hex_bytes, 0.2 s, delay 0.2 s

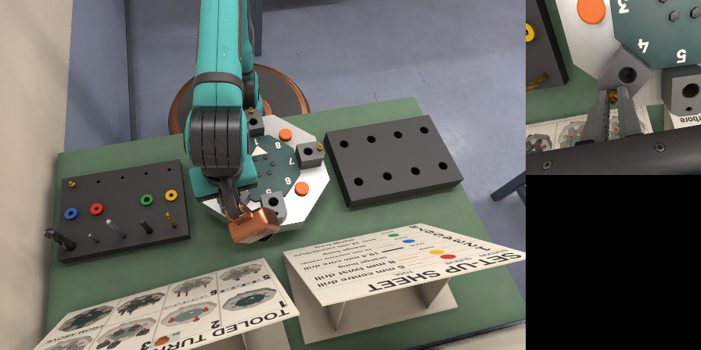R -55 640 282, 0 100 0, 96 0 29, 11. Camera 777, 2 88 47, 100 -3 0

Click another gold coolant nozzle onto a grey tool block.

7FB800848800800800FFF
